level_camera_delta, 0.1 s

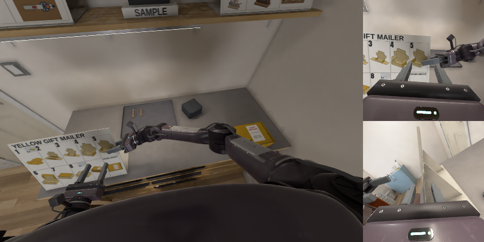R -355 585 244, -94 19 -29, -17 48 86, 40. L -352 523 137, -8 23 97, 100 0 9, 60. Base. Head -9 54. Camera 1551, 0 81 58, 100 0 0

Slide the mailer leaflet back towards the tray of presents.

R501500499500500500500 L499500500 B500500500
